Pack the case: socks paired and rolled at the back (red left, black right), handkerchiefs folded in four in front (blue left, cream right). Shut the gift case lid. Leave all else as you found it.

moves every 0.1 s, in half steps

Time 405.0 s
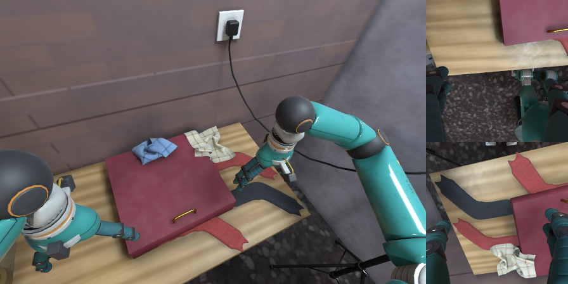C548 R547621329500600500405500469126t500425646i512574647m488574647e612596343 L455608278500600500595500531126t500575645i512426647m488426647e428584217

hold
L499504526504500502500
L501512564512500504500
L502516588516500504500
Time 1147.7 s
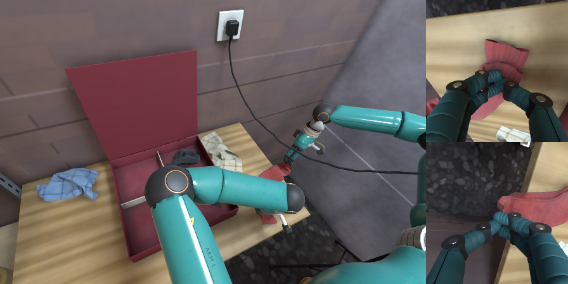C548 R594667378480597483428474436000t500497643i512503644m488507646e668592351 L563670328508595530406517471000t500505644i512499645m488499646e489590300

R490506484502506498500 L496504482
R494504490 L498504488
hold
hold
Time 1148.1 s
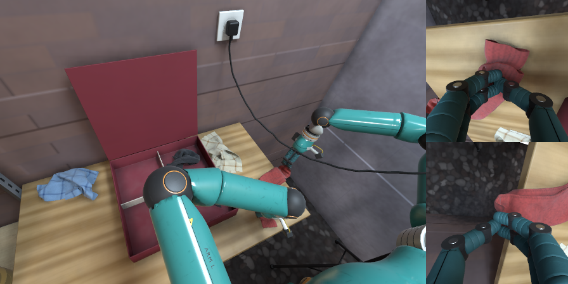C548 R593667376480597485426475438000t500497643i512503644m488507646e668592351 L563670325507595530406517471000t500505644i512499645m488499646e488590299

R500500500
hold
hold
hold
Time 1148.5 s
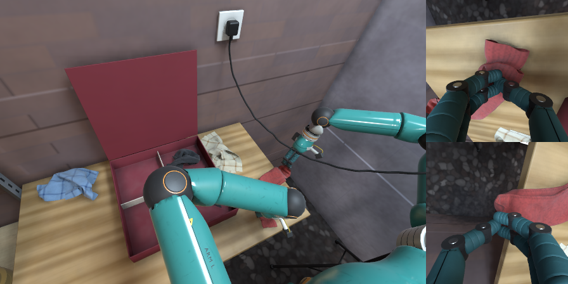C548 R593667376480597484426475438000t500497643i512503644m488507646e668592351 L563670325507595530406516471000t500505644i512499645m488499646e488590299

R500500496502500498500 L500482498
R502498492502502496500 L502460498
R502496488502504496500 L502448500
R502498490502502496500 L496450498500502500500
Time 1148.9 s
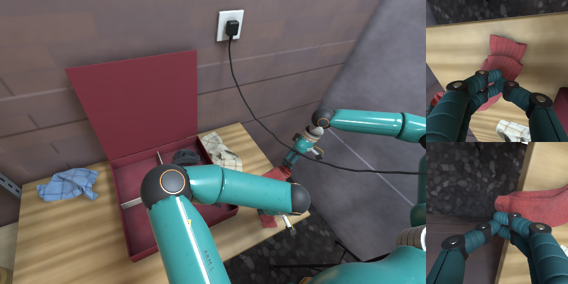C548 R593667374482597486424477438000t500497643i512503644m488507646e669592351 L563663325507595530406516471000t500505644i512499646m488499646e488586298

R500498494504500496500 L482458494502514502500t500494497i500503498m500503498
R498498496504500496500 L468466489502528502500t500500499i500497500m500497500e459476463
R496498496 L460470487502534502500t500512501i500486501m500486501
R498498496502500496500 L456470487504536504500t500506501i500493501m500493501
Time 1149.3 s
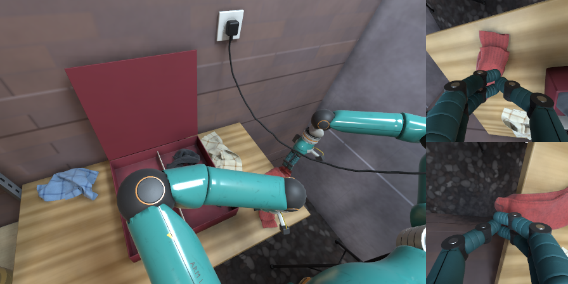C548 R593667373485598488424481438000t500497643i512503644m488507646e668591351 L557655323511595530402515488000t500507644i512495646m488494646e480581290

R498496498504500496500 L458472489504536504500t500512502i500487501m500488501
R496496496504500496500 L458472489502536502500t500504500i500495500m500495500
R498498496504500494500 L458470489502536502500t500511500i500488500m500488500
R498498498 L458472487504534504500t500503500i500497500m500496500
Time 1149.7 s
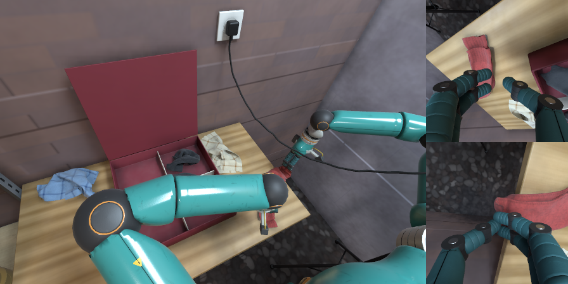C548 R593666373488599491423486438000t500497643i512503644m488507646e667590351 L548648320517594528402513515017t500518645i512484646m488484646e469580279

R498498498502500496500 L460472487504534504500t500510500i500490500m500490500
R496498498504500496500 L460472487502536504500t500504500i500496500m500496500e465496447
R496498496504500496500 L458472489502536504500t500511500i500488500m500489500e467498447
R498498496504500496500 L458474491504536502500t500503500i500496500m500496500e469504449
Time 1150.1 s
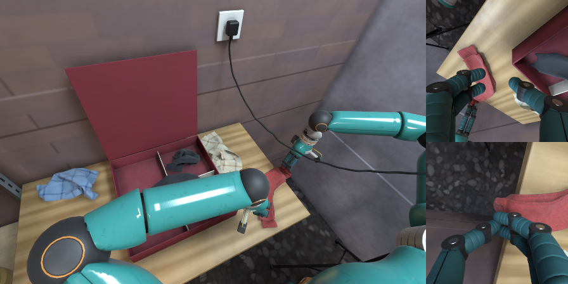C548 R592666372491599494423489437000t500497643i512503644m488507646e666590352 L540643318521594526408510538032t500525645i512476647m488476647e461580268

R496498498504500494500 L458480491504534502500t500510500i500490500m500490500
R496500498504500494500 L456484495504534500500t500503500i500497500m500496500
R496500496504500494500 L452486497506534500500t500511500i500489500m500489500
R496498496506500492500 L452486497506534500500t500503500i500496500m500497500
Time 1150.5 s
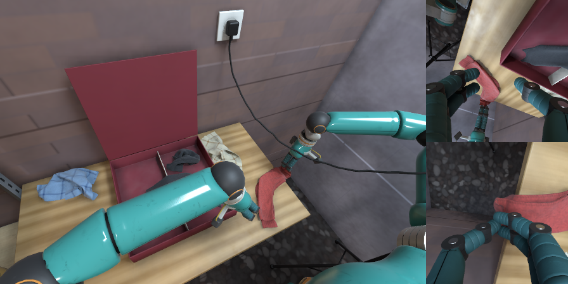C548 R592665372495600497422494437000t500497643i512503644m488507646e664589352 L531639316527593523421508560048t500533645i512468647m488468647e454583257

R496498496506500492500 L454488497506534500500t500510500i500489500m500490500
R496498496504500494500 L456488499504534500500t500503500i500497500m500497500
R494498496504500494500 L454488499504534500500t500511500i500489500m500489500
R494498496506500494500 L456486499506534500500t500504500i500497500m500496500
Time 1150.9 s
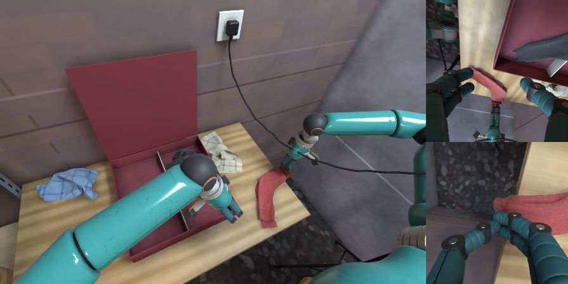C548 R591665371500600501422501437000t500497643i512503644m488507646e661588354 L520635316534592518441505581066t500542646i512459647m488459647e451586249

R496498496506500492500 L454486497506534500500t500511500i500490500m500489500e493502472
R498498496506500492500 L454488497506534500500t500504500i500496500m500496500
R496500496504500494500 L454488497506534500500t500511500i500489500m500489500
R496500498504500494500 L458488497504530500500t500514500i500485500m500485500
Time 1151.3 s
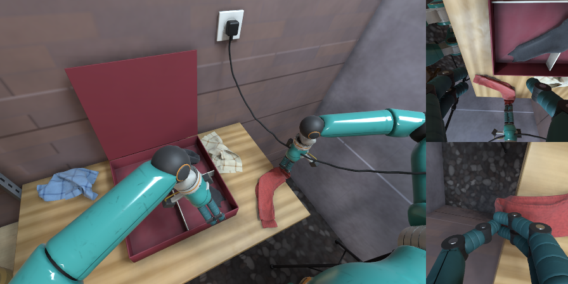C548 R590664370505600505423507437000t500497643i512503644m488507646e658587354 L511633315538592514461502592082t500550646i512452647m488451647e449587243

L474492497502520500500
hold
Lm500498499
hold
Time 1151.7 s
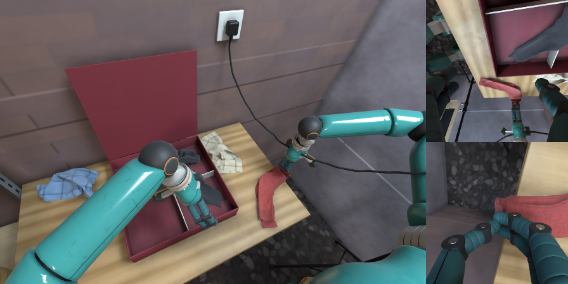C548 R590664370507600507423510437000t500497643i512503644m488507646e657587355 L507631314539591511472501596109t500563646i512438647m488437647e449588243

hold
hold
R492500494508502490500
R484502488514504482500
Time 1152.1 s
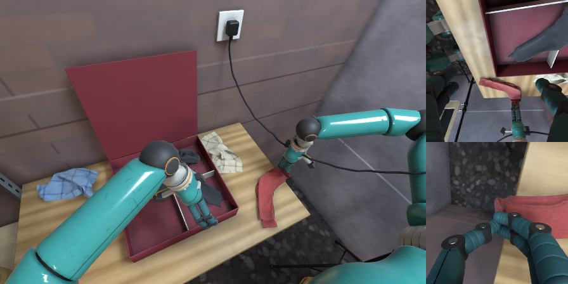C548 R589664369512599510423516439000t500497643i512503644m488507646e655587355 L507631314539591511472501596109t500564646i512437647m488437646e449588243

R482502486516506478500e438486513
R484502486516506478500e434486511
R482502488516504478500e432492508
R482506488514502480500e434498507
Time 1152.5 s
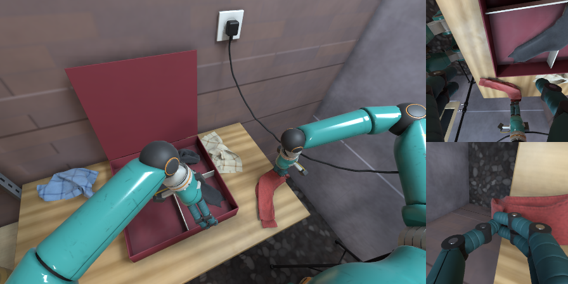C548 R585665367528594521425535444000t500497643i512503644m488507646e641584358 L507632314539591511472501596109t500564646i512437647m488437646e449588243

R482508488514502480500e434500505
R482508488514502482500e436500503
R482512486510502486500
R482514486506500492500
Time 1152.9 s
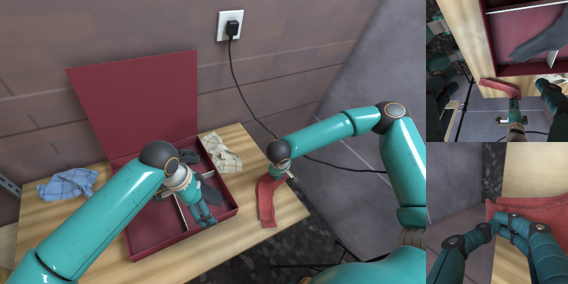C548 R582667364538588528428547449000t500497643i512503644m488507646e627585359 L507631314539591511472501596109t500564646i512437647m488437646e449588243

R490510492502500496500
hold
R500500500500500500500
hold
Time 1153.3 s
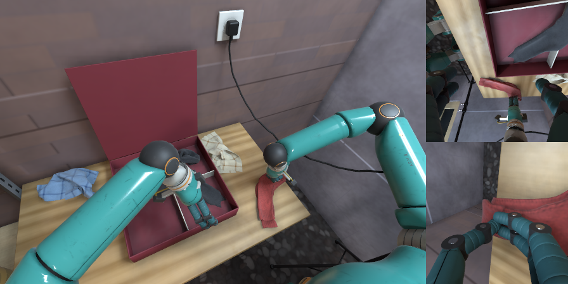C548 R581668363540587529429549449000t500497643i512503644m488507646e624586359 L507631314539591511472501596109t500564646i512437647m488437646e449588243

hold
R508496506494504510500t500504498i500497499m500494498
R516492514486508520500t500499500i500501501m500498499
R520496514483506524500t500487502i500512502m500509500
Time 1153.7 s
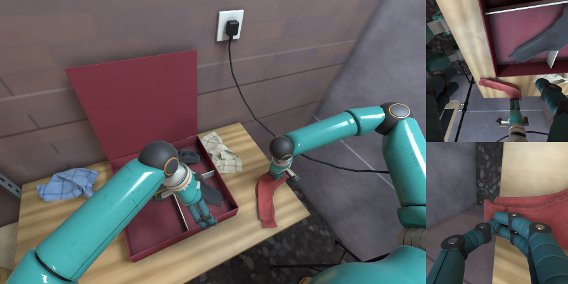C548 R583667365532592522423539449000t500495643i512504645m488507646e631585359 L507631314539591511472501596109t500564646i512437647m488437646e449588243

R516502510483500526500t500491502i500508502m500505501
R512504508481500528500t500484502i500514501m500513501
R512504508481500528500t500494501i500505501m500505501
R510506506483500526500t500489500i500511500m500511500
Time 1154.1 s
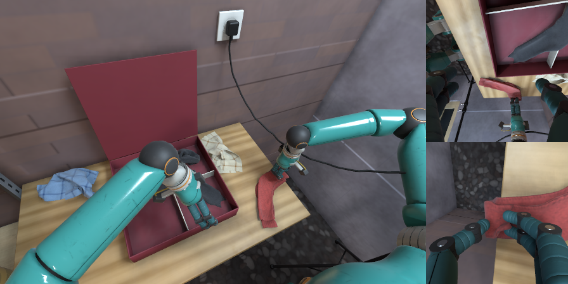C548 R585668366513599510418516445019t500481646i512516647m488517647e647588358 L507631314539591511472501596109t500564646i512437647m488437646e449588243

R508506504483500524500t500497500i500504500m500503500
R506506504484500522500t500493500i500508500m500507500e546506489
R506506504486500522500t500497500i500504500m500503500
R506508504485500524500t500495500i500506500m500505500
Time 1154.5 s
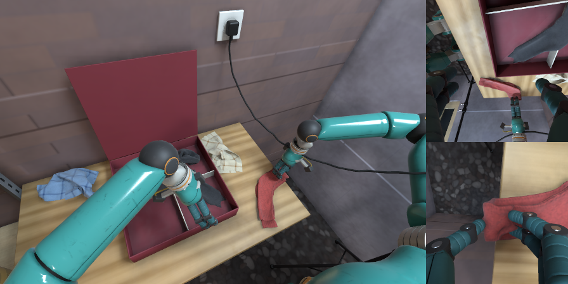C548 R586669367496600498417495444032t500475646i512524647m488524647e658590355 L507631314539591511472501596109t500564646i512437647m488437646e449587243

R506508504483500524500
R506506504484500522500
R504506502485498524500
R502508502485500524500m500501500
